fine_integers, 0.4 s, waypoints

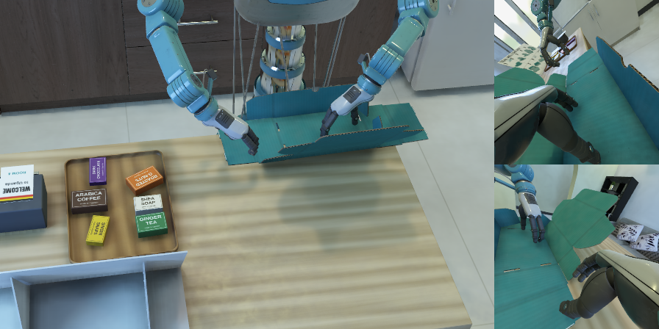R 526 -235 863, -22 31 -93, 75 66 5, 51, tips 15 14 124, 21 80 125, 4 80 126. L 475 42 828, 0 0 -100, -39 92 0, 89, tips 15 5 125, 21 -98 126, 4 -99 126. Base. Camera 1845 -529 2222, -67 16 -73, 18 98 5
52647,-23502,86346,-11326,-25561,-2861,5145,1504,1368,12432,2100,7980,12535,394,8046,12561,47462,4202,82838,-6183,30780,40,8893,1501,543,12475,2116,-9829,12554,368,-9872,12570,0,0,0

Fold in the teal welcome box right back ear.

55123,-23022,84352,-13038,-24566,-3232,5221,1517,1351,12436,2097,8001,12537,398,8039,12565,47551,4015,81632,-6175,30781,49,8878,1506,535,12478,2112,-9833,12554,372,-9890,12569,1,-2,0
